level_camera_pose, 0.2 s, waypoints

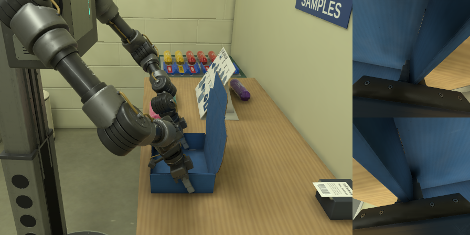R 67 735 988, 43 90 2, -3 0 100, 10. L 58 730 1276, 46 89 2, -4 0 100, 10. Base. Camera 757, 1 43 90, 100 -3 0
R517684497543590502497500600010 L514682569546589502496500600010 B500500500

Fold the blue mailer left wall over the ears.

R517685497545589502496500600009 L515687569546589502497500600008
